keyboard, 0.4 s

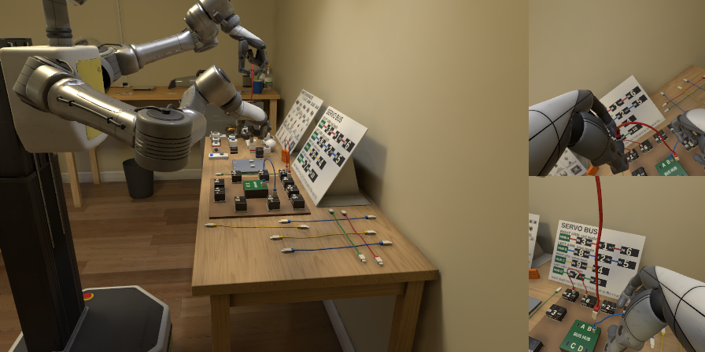R -35 290 1124, -5 89 45, 100 1 10, 16, tips 16 28 122, 17 74 123, 6 46 80, -11 43 71. L -37 107 1215, 0 100 1, -99 0 -12, 0, tips 18 -39 122, 19 -62 123, 7 -48 68, -11 -47 60. Base. Camera 1285, 0 35 94, 100 -1 0

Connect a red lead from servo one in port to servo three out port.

R> a2 f9 w27 i3 e3 j1
